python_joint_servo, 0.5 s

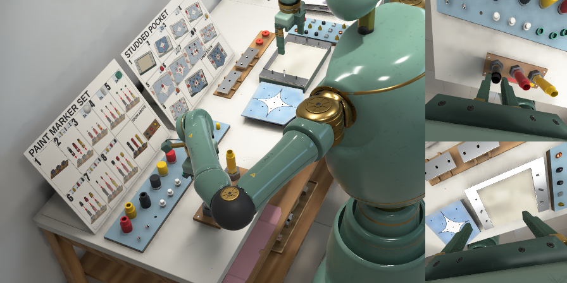R joints 103 54 -90 115 126 -110 96, 466 -242 144, 0 0 -100, 0 -100 0, 110. L joints 95 90 -88 132 121 -106 86, 355 381 121, 0 0 -100, 17 -98 0, 22. Torso joints 250. Base. Camera -441 1212 1379, 48 -54 -69, -81 -58 -11
right.servo_j([1.790, 0.947, -1.578, 2.003, 2.199, -1.917, 1.673])
right.gripper.move(0.110)
left.servo_j([1.666, 1.563, -1.532, 2.304, 2.106, -1.844, 1.499])
left.gripper.move(0.022)
torso.move(0.250)
base.move(0.000, 0.000, 0.000)

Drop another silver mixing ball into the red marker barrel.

right.servo_j([1.789, 0.946, -1.578, 2.002, 2.199, -1.916, 1.673])
left.servo_j([1.688, 1.559, -1.499, 2.258, 2.171, -1.900, 1.484])
